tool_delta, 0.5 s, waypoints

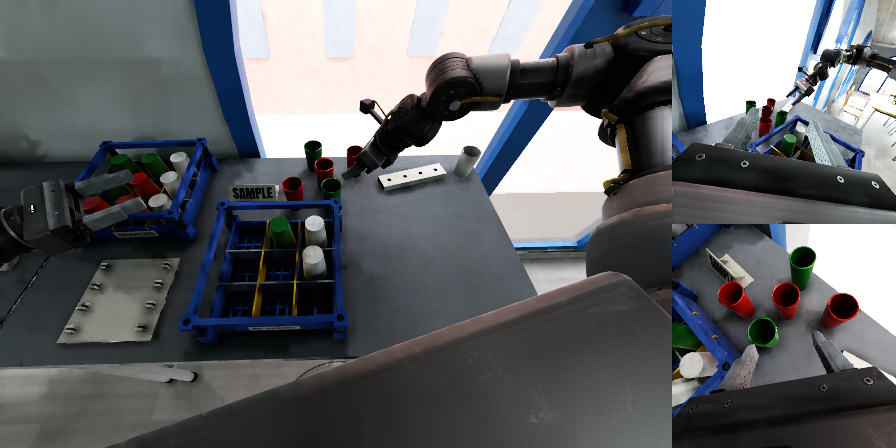R 50 442 504, -47 81 35, 54 -6 84, 76. L -338 306 287, 80 7 60, 60 1 -80, 68. Base. Head -17 54. Camera 1448, 0 81 58, 100 0 0

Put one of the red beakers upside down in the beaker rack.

R499599538474510542500 L500499500 B500500500
